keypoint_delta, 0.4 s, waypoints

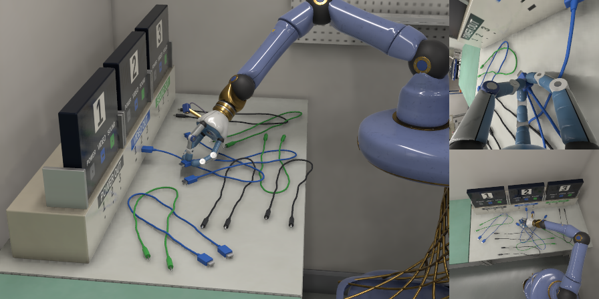R -85 799 1652, -54 59 -60, 39 81 44, 10, tips 0 -6 142, 16 3 146, -16 4 146. Base. Camera 1645, 0 42 91, 100 -1 0

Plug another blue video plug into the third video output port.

R494490549458518577458501561t500503499i481497491m518495492
